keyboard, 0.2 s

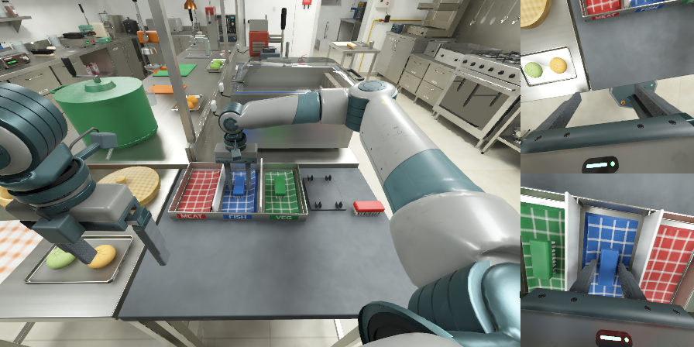R -73 508 513, 0 100 0, -100 0 2, 52. L -245 354 175, 0 100 1, 100 0 -2, 128. Base. Camera 542, 0 66 75, 100 0 0

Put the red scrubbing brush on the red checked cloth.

R> r4
